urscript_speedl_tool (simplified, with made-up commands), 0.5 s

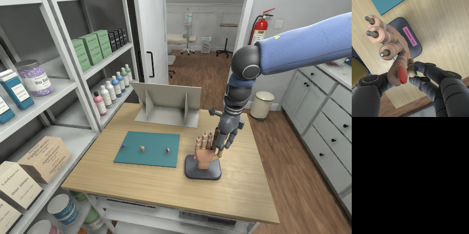R 197 511 467, 0 100 3, 64 -3 77, 4, tips 0 -15 176, 15 15 178, -15 8 176. Camera 1569, 0 61 79, 100 0 0

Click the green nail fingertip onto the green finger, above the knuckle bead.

speedl(in_tool([0.000, 0.000, 0.000, 0.00, 0.00, 0.00]), a=5)
rq_move(227)
set_thumb([0.000, -0.029, 0.003])
set_index([0.000, 0.033, 0.007])
set_middle([0.000, 0.016, -0.001])
